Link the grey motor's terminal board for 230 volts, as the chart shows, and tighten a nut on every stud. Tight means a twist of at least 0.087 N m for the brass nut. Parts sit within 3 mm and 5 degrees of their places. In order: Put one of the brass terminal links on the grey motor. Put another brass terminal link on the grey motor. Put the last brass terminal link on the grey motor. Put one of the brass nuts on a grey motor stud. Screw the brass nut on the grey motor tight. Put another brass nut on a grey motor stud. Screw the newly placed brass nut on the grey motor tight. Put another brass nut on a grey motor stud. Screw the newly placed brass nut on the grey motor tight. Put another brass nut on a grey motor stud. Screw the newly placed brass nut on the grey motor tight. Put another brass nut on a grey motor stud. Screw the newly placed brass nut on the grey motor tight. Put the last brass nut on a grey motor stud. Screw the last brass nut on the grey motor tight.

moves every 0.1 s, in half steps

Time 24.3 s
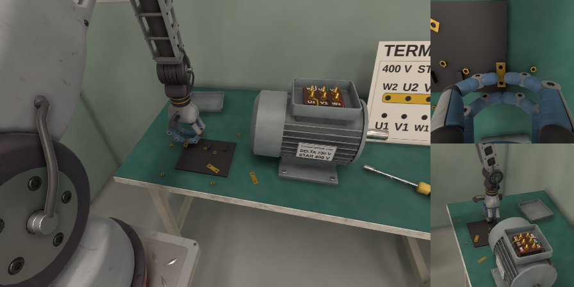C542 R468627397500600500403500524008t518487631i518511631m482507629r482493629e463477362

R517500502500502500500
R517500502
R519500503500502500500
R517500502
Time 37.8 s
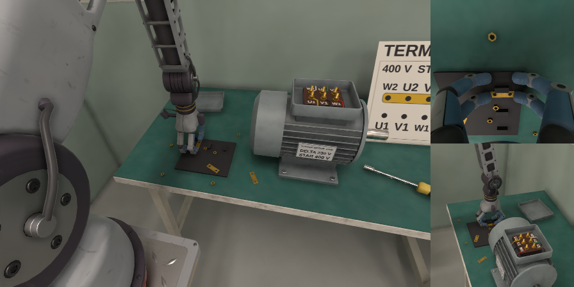C542 R472632393500600500524500597030t518476631i518522630m482526631r482474631e466479363

Rt500502500i500495500m500500499r500500499
Rt500503500i500495500
Rt500503500i500495500
Rt500503500i500495500
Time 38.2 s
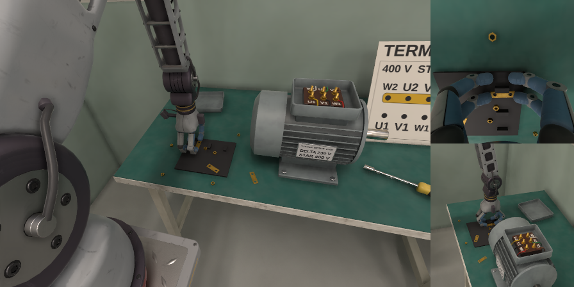C542 R471632393500600500524500597021t518479631i518517630m482526630r482474630e466480363

R500502500i500495500
Rt500502500i500495500
R500504500t500502500i500495500
Rt500502500i500495500
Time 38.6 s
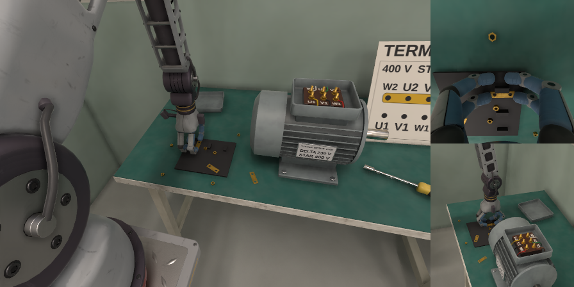C542 R471632393500600500524500597013t518482630i518511630m482526630r482474630e466480363

Rt500502501i500496501m500500501r500500501
Rt500502501i500496501
Rt500502501i500496501
Rt500502500i500497500
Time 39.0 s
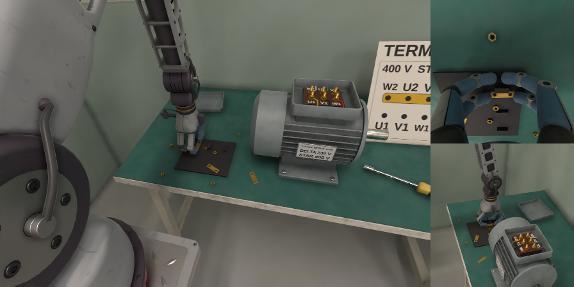C542 R472632393500600500524500597005t518485631i518506631m482526630r482474630e466480363

Rt500502500
R500502500t500502500
Rt500502500
Rt500502500
Rt500503500
hold
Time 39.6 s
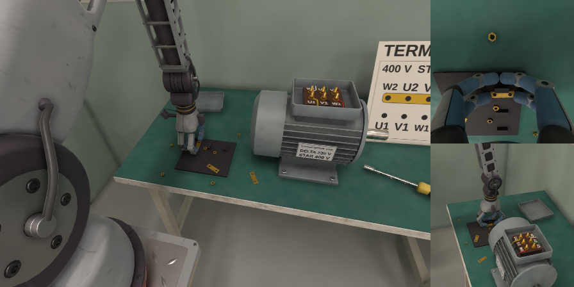C542 R472632393500600500524500597000t518488630i518504630m482526630r482474630e466480363

Rt500502500
Rt500502500
Rt500502500
Rt500502500
Rt500502500
Rr500499500
Rt500502500
Rt500502500
hold
Rt500502500
hold
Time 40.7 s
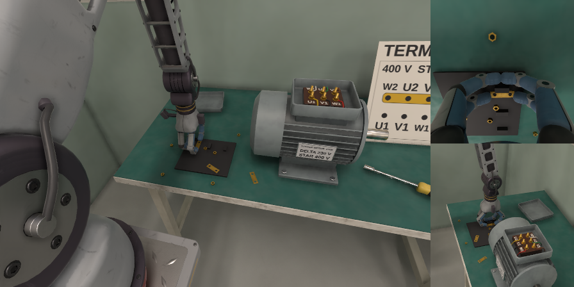C542 R471632393500600500524500597000t518492631i518505631m482526630r482473630e466480363

R500502500
Rt500499499i500497498m500497499r500503499
Rt500500498i500495497m500495498r500505498
hold
Ri500496498m500496499r500504499
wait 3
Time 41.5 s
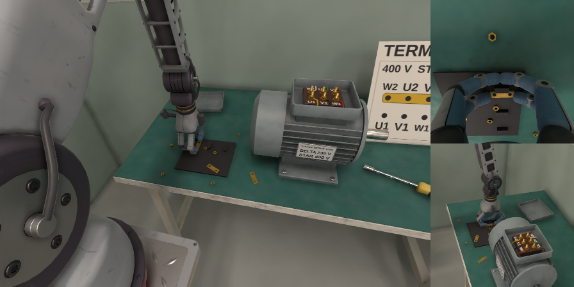C542 R472632393500600500524500597000t518491630i518503630m482526630r482473630e466480363

hold
R500500500
R500494500
R498490499
R498486499
R500486500
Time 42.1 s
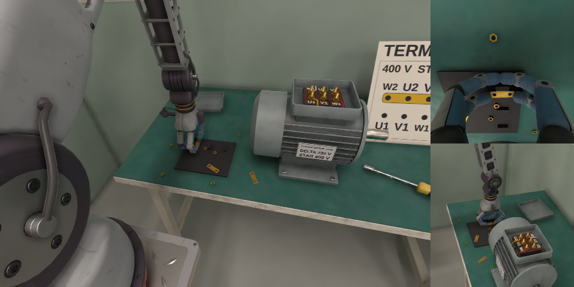C542 R471630393500600500524500597000t518491630i518503630m482525630r482474630e466478362

R502484501
R500484500
R500484500
R501484498
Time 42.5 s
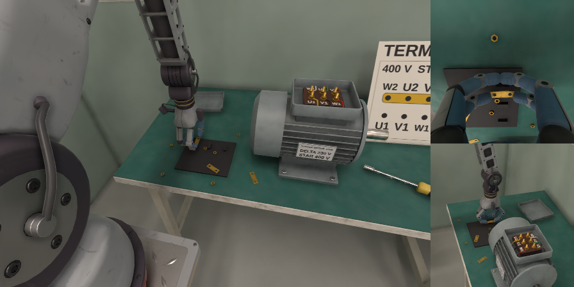C542 R471627393500600500524500597000t518491630i518503630m482525630r482474630e465475361

R503484499
R502486501
R500492500
R500496500
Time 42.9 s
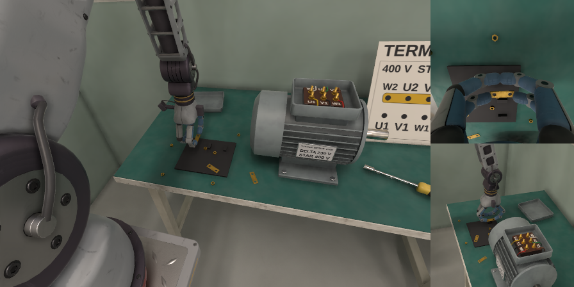C542 R472624393500600500524500597000t518491630i518503630m482525630r482474630e465473359

hold
hold
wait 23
R500496500
R500490500
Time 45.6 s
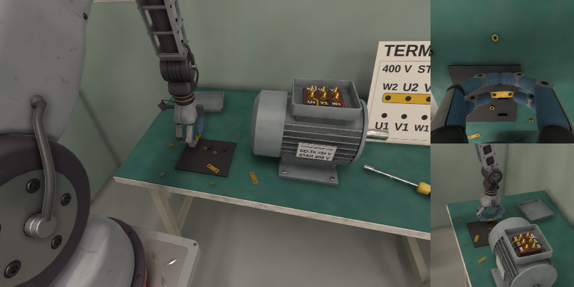C542 R472623393500600500524500597000t518491630i518503630m482525630r482474630e465473359

R500486500
R502486501
R502486501
R503484499
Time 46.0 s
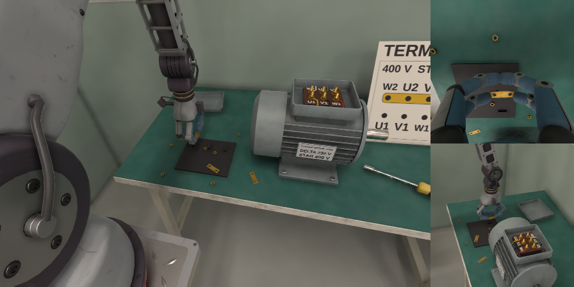C542 R472620393500600500524500597000t518491630i518503630m482525630r482474630e465470357

R503482499
R504482500
R504482502
R504482500
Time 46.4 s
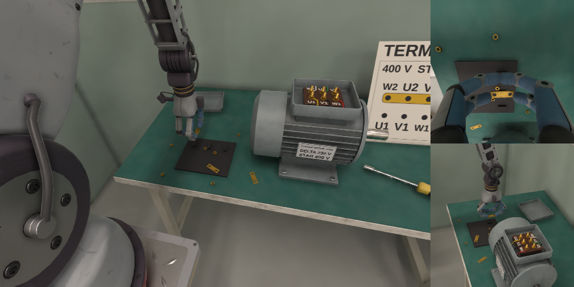C542 R473617393500600500524500597000t518491630i518503630m482525630r482474630e465468355

R503480499
R503480499
R503478499
R504478500
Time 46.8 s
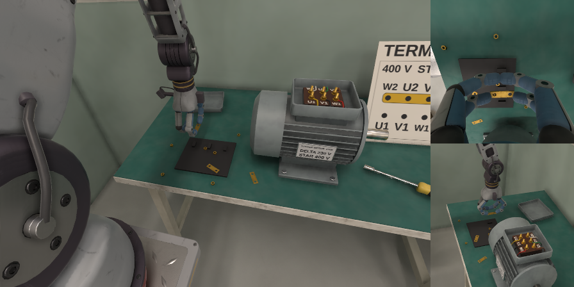C542 R473612393500600500524500597000t518491630i518503630m482525630r482474630e465464352

R504478502
R504478502
R503476499
R503474499
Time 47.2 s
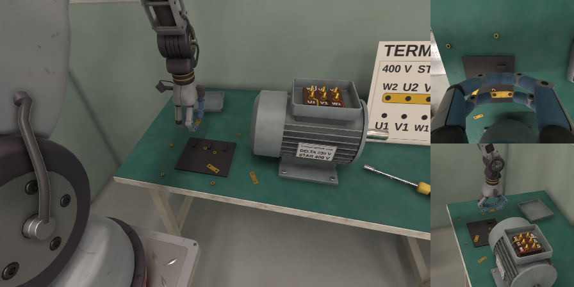C542 R474607393500600500524500597000t518491630i518503630m482525630r482474630e465461349

R503474499
R504476500
R504476500
R504472500
